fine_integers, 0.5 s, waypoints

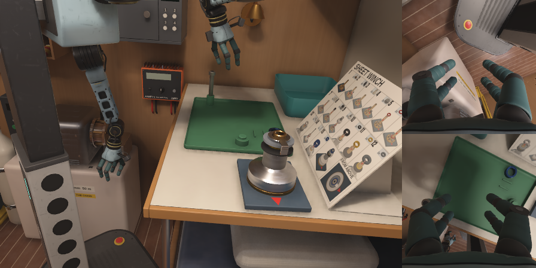R 521 -95 1097, 31 -11 -94, -29 -96 2, 60, tips 19 -38 131, 19 38 131, -19 38 131, -19 -38 131. L 159 202 574, -20 2 -98, -90 -40 18, 46, tips 19 31 131, 19 -31 131, -19 -31 131, -19 31 131. Base. Camera -208 -857 1358, 56 68 -47, 79 -61 5
52057,-9515,109655,30036,-4375,5042,5963,1858,-3796,13089,1857,3786,13094,-1857,3828,13099,-1857,-3825,13108,15908,20192,57433,25359,-16702,-2736,4636,1856,3121,13128,1857,-3134,13103,-1857,-3133,13103,-1857,3115,13103,0,0,0

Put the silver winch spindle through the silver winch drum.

56854,2121,106423,31144,1134,4487,5927,1858,-3923,13088,1857,3815,13092,-1857,3924,13170,-1857,-3898,13153,15924,20184,57512,25385,-16685,-2676,4655,1856,3136,13130,1857,-3086,13157,-1857,-3085,13157,-1857,3156,13156,-5,-2,-4
